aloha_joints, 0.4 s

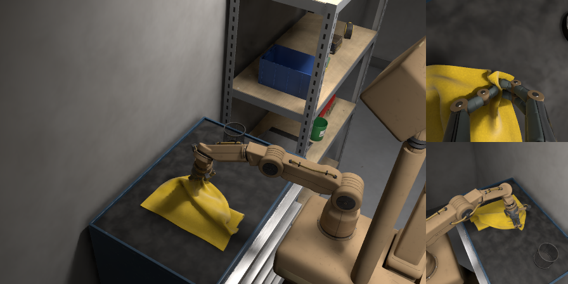R joints -13 71 37 -47 74 125, 545 21 14, 27 -35 -90, -56 -82 15, 1, tips 0 -5 115, 10 10 118, -10 11 119. Torso joints 530. Camera -66 1009 1176, 38 -66 -65, -85 -53 4
[-0.227, 1.239, 0.653, -0.821, 1.290, 2.188, 0.01, 0.000, -0.005, 0.115, 0.010, 0.010, 0.118, -0.010, 0.011, 0.119, 0.530]

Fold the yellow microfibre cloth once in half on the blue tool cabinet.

[-0.271, 1.306, 0.554, -0.930, 1.364, 2.204, 0.00, 0.000, 0.003, 0.113, 0.010, 0.000, 0.117, -0.010, 0.000, 0.117, 0.530]
